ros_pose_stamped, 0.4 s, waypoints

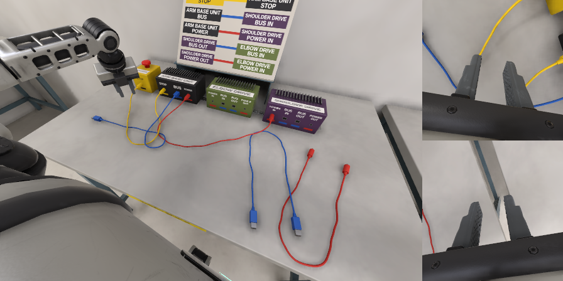R 404 -380 173, 34 0 -94, 0 -100 0, 30. L 412 568 98, 18 29 -94, 86 -51 0, 30. Base. Head 30 49. Camera 108 39 427, 57 33 -75, 50 -87 0
right_pose: {position: {x: 0.4035, y: -0.3799, z: 0.1727}, orientation: {x: -0.985, y: 0.000, z: -0.172, w: 0.000}}
right_gripper: {position: 0.0298}
left_pose: {position: {x: 0.4115, y: 0.5685, z: 0.0981}, orientation: {x: -0.856, y: -0.486, z: -0.152, w: 0.084}}
left_gripper: {position: 0.0298}
base: {forward: 0.0000, left: 0.0000, turn_left: 0.000}
head: {pan: 0.521, tilt: 0.851}

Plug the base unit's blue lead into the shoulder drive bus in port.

right_pose: {position: {x: 0.4037, y: -0.3798, z: 0.1725}, orientation: {x: -0.985, y: 0.000, z: -0.172, w: 0.000}}
left_pose: {position: {x: 0.3485, y: 0.6230, z: 0.0893}, orientation: {x: -0.732, y: -0.659, z: -0.129, w: 0.118}}
base: {forward: 0.0001, left: 0.0000, turn_left: 0.000}
